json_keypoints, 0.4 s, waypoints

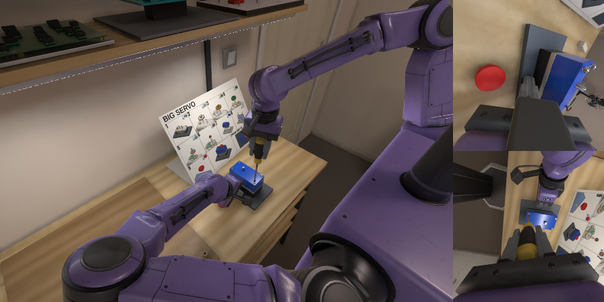R 382 10 1097, -1 0 -100, 90 43 -1, 30. L 418 46 889, 7 -63 -77, 8 -77 64, 0. Base. Camera 108 388 1523, 54 -49 -68, -67 -75 1
{"right": {"points": [382.7, 10.1, 1216.8, 359.4, -0.7, 1097.0, 404.1, 20.9, 1096.6]}, "left": {"points": [409.3, 122.2, 981.7, 418.8, 38.7, 895.4, 417.1, 54.1, 882.7]}, "base": [0.0, 0.0, 0.000]}

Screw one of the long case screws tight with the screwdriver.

{"right": {"points": [381.7, 9.8, 1217.2, 363.5, 1.4, 1097.2, 400.1, 18.5, 1097.2]}, "left": {"points": [409.8, 121.7, 978.1, 418.9, 38.6, 891.3, 417.2, 54.1, 878.7]}}
